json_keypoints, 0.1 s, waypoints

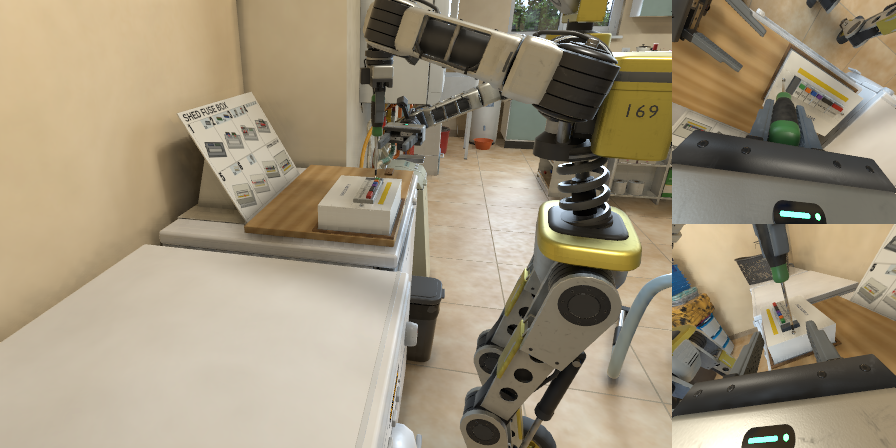R 425 -206 998, 6 99 -14, 100 -6 0, 60. L 439 -113 1089, 0 0 -100, -44 90 0, 29. Base. Camera 100 948 1277, 36 -85 -39, -92 -39 -1
{"right": {"points": [417.7, -325.0, 1014.5, 385.0, -204.0, 998.1, 464.5, -208.8, 998.1]}, "left": {"points": [438.8, -112.5, 1209.4, 428.3, -90.9, 1089.3, 449.9, -134.8, 1089.5]}, "base": [0.0, 0.0, 0.000]}

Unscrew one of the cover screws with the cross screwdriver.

{"right": {"points": [417.8, -325.0, 1014.1, 385.1, -204.0, 997.7, 464.6, -208.7, 997.7]}, "left": {"points": [439.3, -111.5, 1209.4, 440.7, -92.5, 1089.3, 438.5, -131.5, 1089.5]}, "base": [-0.5, 0.1, 0.000]}
